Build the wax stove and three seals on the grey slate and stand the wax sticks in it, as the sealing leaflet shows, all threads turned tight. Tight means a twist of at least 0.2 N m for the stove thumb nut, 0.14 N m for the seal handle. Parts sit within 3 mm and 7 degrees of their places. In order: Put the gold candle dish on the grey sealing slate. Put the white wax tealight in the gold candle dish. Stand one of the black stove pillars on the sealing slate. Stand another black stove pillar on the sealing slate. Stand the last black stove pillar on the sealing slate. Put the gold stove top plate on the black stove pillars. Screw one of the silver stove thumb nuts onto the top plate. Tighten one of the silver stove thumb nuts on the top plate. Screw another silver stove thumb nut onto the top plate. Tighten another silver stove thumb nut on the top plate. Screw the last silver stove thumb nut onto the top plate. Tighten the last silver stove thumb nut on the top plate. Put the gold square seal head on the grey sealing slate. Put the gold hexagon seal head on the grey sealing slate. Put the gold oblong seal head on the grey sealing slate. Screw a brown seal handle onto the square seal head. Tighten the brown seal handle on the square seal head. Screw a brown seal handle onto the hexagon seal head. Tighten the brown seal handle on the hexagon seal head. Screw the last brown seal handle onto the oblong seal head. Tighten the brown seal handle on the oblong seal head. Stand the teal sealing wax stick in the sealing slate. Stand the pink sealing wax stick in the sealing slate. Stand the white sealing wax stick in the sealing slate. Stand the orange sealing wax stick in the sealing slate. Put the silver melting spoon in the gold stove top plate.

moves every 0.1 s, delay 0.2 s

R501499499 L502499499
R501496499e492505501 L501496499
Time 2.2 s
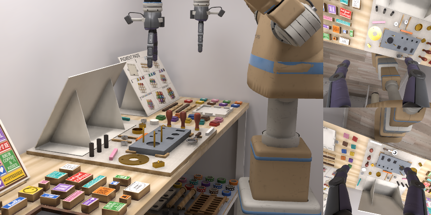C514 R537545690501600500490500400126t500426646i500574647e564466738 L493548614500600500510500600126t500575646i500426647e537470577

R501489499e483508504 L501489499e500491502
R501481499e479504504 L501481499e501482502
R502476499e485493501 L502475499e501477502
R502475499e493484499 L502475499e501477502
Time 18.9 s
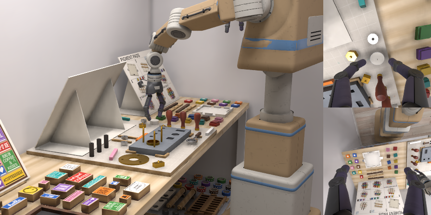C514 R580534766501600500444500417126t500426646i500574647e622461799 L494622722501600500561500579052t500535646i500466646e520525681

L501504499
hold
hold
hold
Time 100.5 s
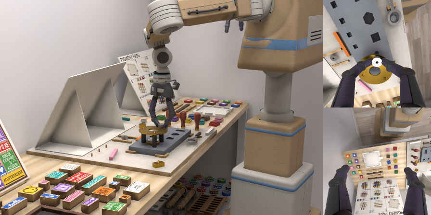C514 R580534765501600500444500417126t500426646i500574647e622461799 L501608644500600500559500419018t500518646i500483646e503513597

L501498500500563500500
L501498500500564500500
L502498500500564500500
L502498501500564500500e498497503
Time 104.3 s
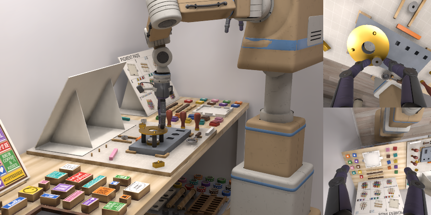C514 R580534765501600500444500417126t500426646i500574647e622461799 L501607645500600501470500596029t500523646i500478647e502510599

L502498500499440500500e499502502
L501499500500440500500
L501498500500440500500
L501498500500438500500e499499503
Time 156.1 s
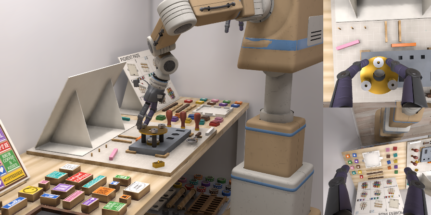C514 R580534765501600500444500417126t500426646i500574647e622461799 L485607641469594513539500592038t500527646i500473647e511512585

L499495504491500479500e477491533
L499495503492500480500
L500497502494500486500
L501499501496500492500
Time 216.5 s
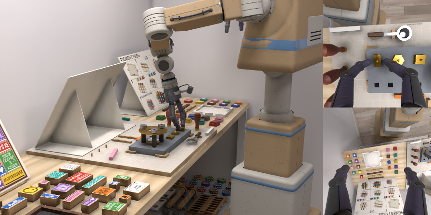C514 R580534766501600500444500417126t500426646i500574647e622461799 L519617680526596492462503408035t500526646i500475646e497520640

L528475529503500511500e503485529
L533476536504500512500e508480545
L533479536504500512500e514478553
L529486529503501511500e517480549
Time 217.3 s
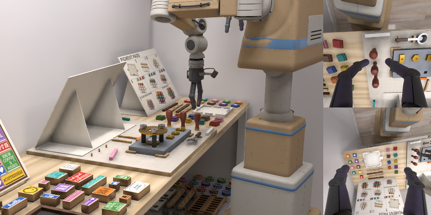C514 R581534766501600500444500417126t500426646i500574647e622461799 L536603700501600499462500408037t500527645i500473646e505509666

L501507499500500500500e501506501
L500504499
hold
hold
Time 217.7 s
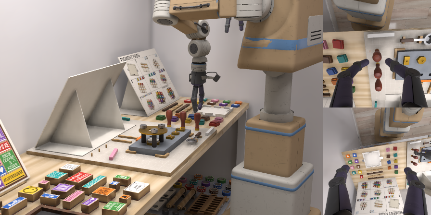C514 R580534766501600500444500417126t500426646i500574647e622461799 L537607701500600500462500408037t500527645i500473646e506512667

hold
hold
L501499498
hold
L501499498
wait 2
L500504499
L500509499
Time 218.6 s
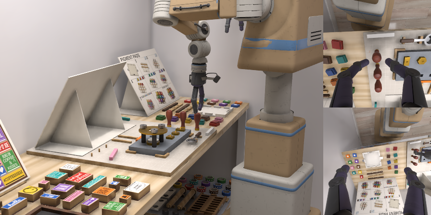C514 R580534766501600500444500417126t500426646i500574647e622461799 L537607700500600500462500408037t500527645i500473646e505512667

L500513499
L501513500
L501510500
L501505499
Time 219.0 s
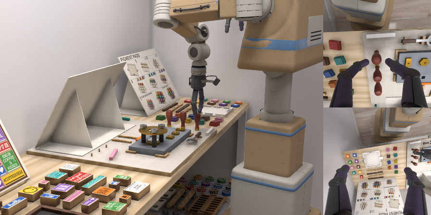C514 R580534766501600500444500417126t500426646i500574647e622461799 L536612700500600500461500408037t500527645i500473646e506515667

L500502499
hold
hold
hold
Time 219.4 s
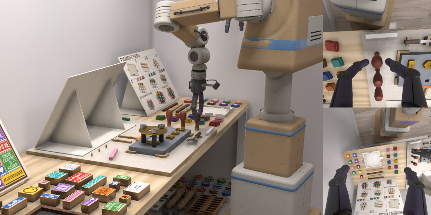C514 R580534766501600500444500417126t500426646i500574647e622461799 L536614700500600500462500408037t500527645i500473646e506517667

Lt500496500i500505500
hold
hold
Lt500496501i500505500
Li500505500
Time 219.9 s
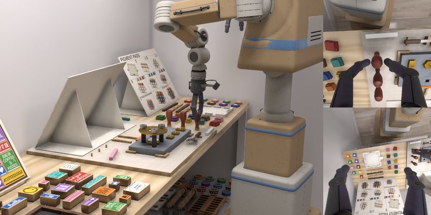C514 R580534766501600500444500417126t500426646i500574647e622461799 L536614700500600500462500408029t500523645i500478646e506517667

Lt500496500
Lt500499500i500501500
Lt500494498i500509497
Lt500488495i500517493
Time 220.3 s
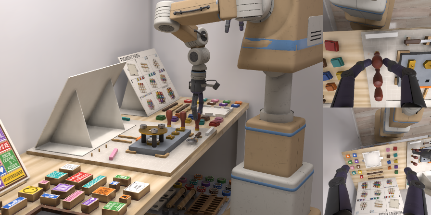C514 R580534766501600500444500417126t500426646i500574647e622461799 L536614700500600500462500408024t500521646i500480647e506517667

Lt500484493i500523490
L501495499t500485494
L501488499
L500482498
L500478498500499500500
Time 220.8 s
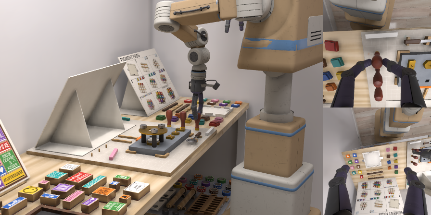C514 R580534766501600500444500417126t500426646i500574647e622461799 L537612700500600500461500408021t500519645i500481646e506516667

L497479493500495500500
L492483485500487500500
L485486473500477500500
L478488461500468500500
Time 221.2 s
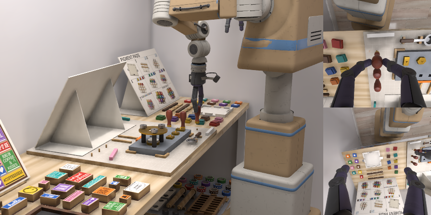C514 R580534766501600500444500417126t500426646i500574647e622461799 L535605698500600500469500405021t500519645i500481646e503511663

L473489452500461500500e482490446
L471490448500456499500
L471490447499455499500
L471490447499455500500
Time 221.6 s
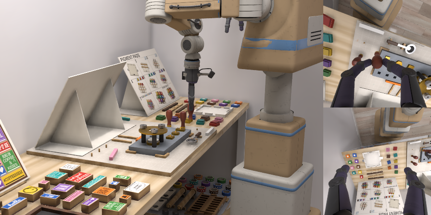C514 R580534766501600500444500417126t500426646i500574647e622461799 L526601683500600501513501401021t500519645i500481646e496507642

L473491452499459500500
L478494459499465500500
L483498469499473500500
L487502477499481501500
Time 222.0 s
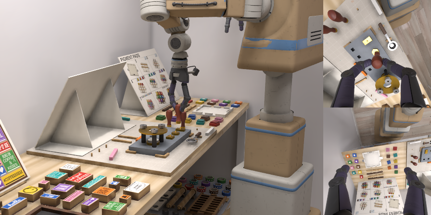C514 R580534765501600500444500417126t500426646i500574647e622461799 L514597662501600501568500427021t500519645i500481646e497505616

L492506486500488501500
L497509493500494500500
L501510498
L502508500
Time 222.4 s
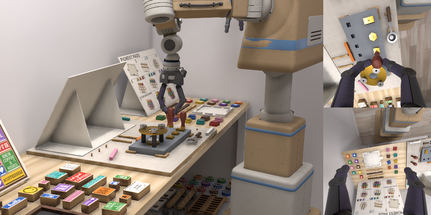C514 R580534765501600500444500417126t500426646i500574647e622461799 L508600654500600500585500447021t500519645i500481646e499507607

L501504501
L501501500500500501500
Le499497503
L502498500
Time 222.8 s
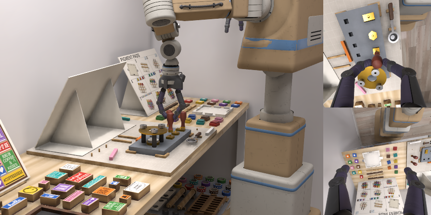C514 R580534766501600500444500417126t500426646i500574647e622461799 L508603654501600500585500447021t500519645i500481646e499509608

hold
hold
hold
hold
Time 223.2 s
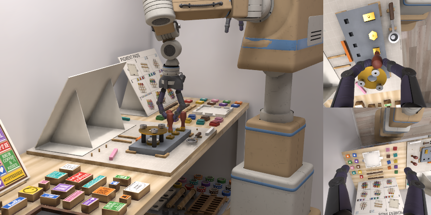C514 R580534765501600500444500417126t500426646i500574647e622461799 L509603654500600500585500447021t500519645i500481646e499508608

hold
L502498501
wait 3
L501500501
L500502502
L501503502
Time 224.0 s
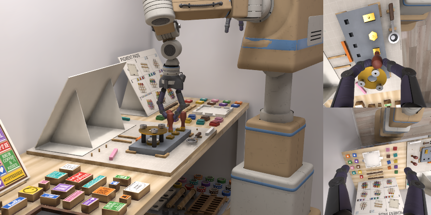C514 R580534765501600500444500417126t500426646i500574647e622461799 L509603654500600500585500447021t500519645i500481646e498508609

L501503501
L501503500
L501504500
L501504500
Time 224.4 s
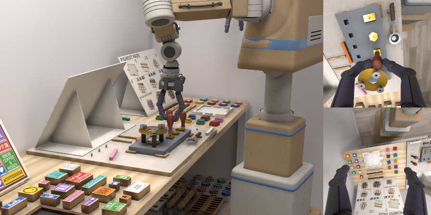C514 R580534766501600500444500417126t500426646i500574647e622461799 L508605655500600500585500447021t500519645i500481646e498509610

L501503500
hold
hold
L501500500500524500500
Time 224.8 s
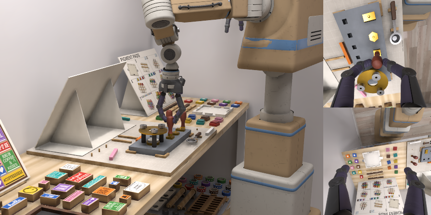C514 R580534766501600500444500417126t500426646i500574647e622461799 L508606655500600500585500447021t500519645i500481646e498510610

L501500500500549500500
L501499500500560500500e499497504
L501499500500561500500
L501500500500561500500
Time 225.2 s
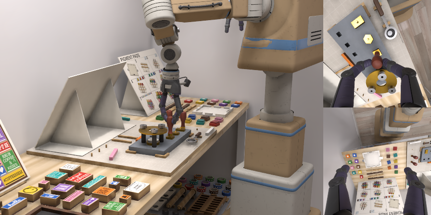C514 R580534766501600500444500417126t500426646i500574647e622461799 L508606655500600500535500406021t500519645i500482646e498509610

L502500500500561501500t500487496i500521492e499498504
L502499500500561501500
L501499500500562500500
L501500500500561500500e500498504
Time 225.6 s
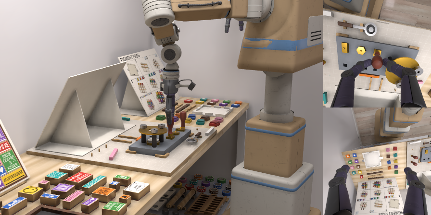C514 R580534766501600500444500417126t500426646i500574647e622461799 L509606655500600500451500413021t500519646i500482646e498508611

L501500500500562500500
L502500500500562500500
L502500500500563500500e499497504
L501500500500561500500
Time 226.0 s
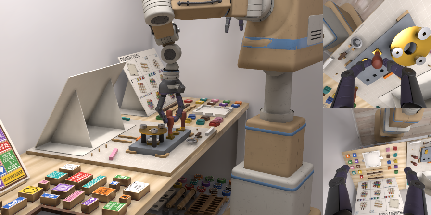C514 R580534766501600500444500417126t500426646i500574647e622461799 L509606655500600500402500483021t500519646i500482646e498507611

L501500500500560500500
L501500500500561500500
L501500499500562500500
L501500499500561500500
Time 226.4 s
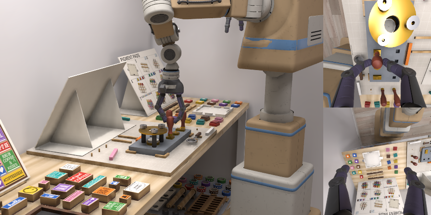C514 R580534766501600500444500417126t500426646i500574647e622461799 L509606655500600500416500555021t500519646i500482646e497506612

L501500499500563500500
L502500500500562500500
L502500500500562500500
L501500499501561500500
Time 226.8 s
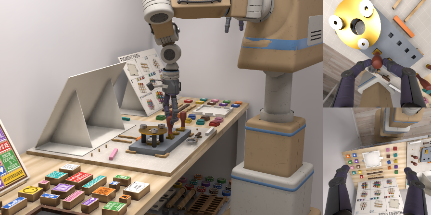C514 R580534766501600500444500417126t500426646i500574647e622461799 L509606655500600500500500600021t500519646i500482646e497506612

Re499501500 L501500499501561500500e501505497
L501500500500561500500
L501500500500561501500
L501500500500562501500
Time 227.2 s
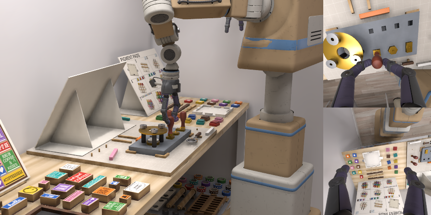C514 R580534765501600500444500417126t500426646i500574647e622461799 L509606655500600500576500565021t500519646i500482646e498507611

L501500500500558500500
L501500500500538500500
hold
L501500500500502500500
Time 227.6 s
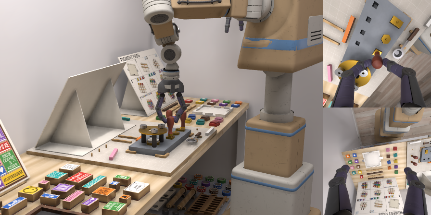C514 R580534766501600500444500417126t500426646i500574647e622461799 L509606655500600500600500505021t500519646i500482646e498506612

hold
Lt500490496i500516494
Lt500497499i500505499
L501500499500498500500t500501500i500499500
L501500499500496500500t500503500i500497500
L502499500500490500500t500503500i500497500
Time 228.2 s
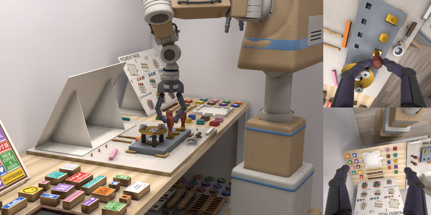C514 R580534766501600500444500417126t500426646i500574647e622461799 L508606655500600500600500504023t500520646i500481646e498506612

L502498500500471500500
L501497500500451500500i500498500e500499501
L501497500500440501500t500501500i500498500
L501497500500438501500
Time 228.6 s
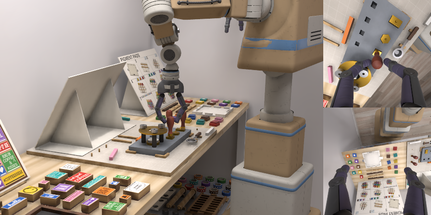C514 R580534766501600500444500417126t500426646i500574647e622461799 L509607654501600500595499532029t500523646i500478646e498507611

L502498500500437500500t500501500
L502498500500438500500
L502498500500437500500e500502502
L501498500500437500500
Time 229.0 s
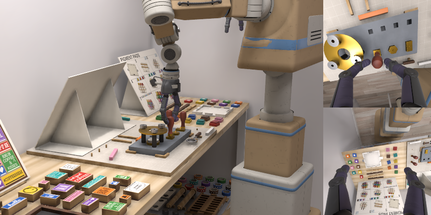C514 R580534766501600500444500417126t500426646i500574647e622461799 L509606654500600500525500597031t500524646i500476646e498508610

L501498500500438500500i500499500
L501498500500437500500
L502498500500437500500e500502502
L501498500500437500500
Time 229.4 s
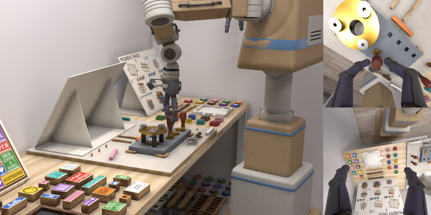C514 R580534766501600500444500417126t500426646i500574647e622461799 L509606655500600501440499580032t500525646i500476646e498509610

L501498500500437500500
L501498500500437499500e500501501
L502498500500438499500
L501498501500437500500
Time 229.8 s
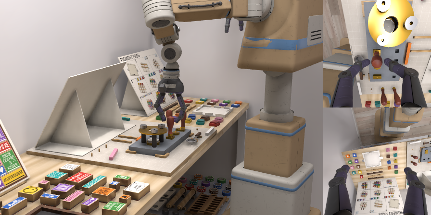C514 R580534766501600500444500417126t500426646i500574647e622461799 L509606654500600500400500505032t500525646i500476646e498510609

L501498500500437500500
L501498500500437500500e500501501
L501498500500437500500
L502499500500437500500
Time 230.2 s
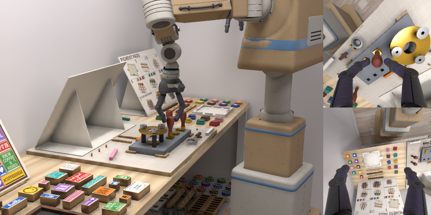C514 R580534766501600500444500417126t500426646i500574647e622461799 L508605655500600500426500433032t500525646i500476646e498511609

L502499500500437500500
L502499500500436500500e500502502
L501498500500437500500
L501499500500437500500
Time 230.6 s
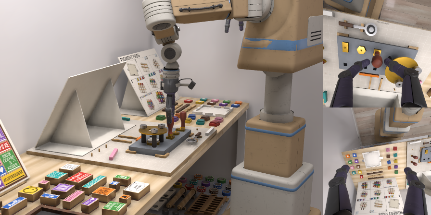C514 R580534765501600500444500417126t500426646i500574647e622461799 L509605655500600500516500401032t500525646i500476646e499512609

L501499500500439500500
L501499500500442500500e500502501
L501499500500462500500
L501499500500484500500
